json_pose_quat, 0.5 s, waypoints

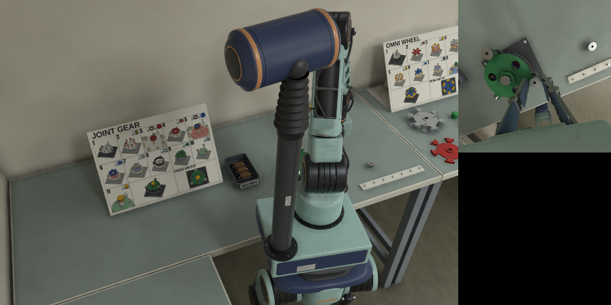R 343 -155 110, 0 -1 -100, 1 -100 1, 33. Base. Camera -778 364 1224, 73 -10 -67, -16 -99 -2
{"arm": {"position": [0.343, -0.155, 0.110], "rotation": [0.003, 1.000, 0.004, 0.001], "gripper": 0.033}, "base": [0.000, 0.000, 0.000]}

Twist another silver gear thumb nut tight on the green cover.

{"arm": {"position": [0.343, -0.154, 0.109], "rotation": [0.002, 0.909, 0.416, 0.002]}}
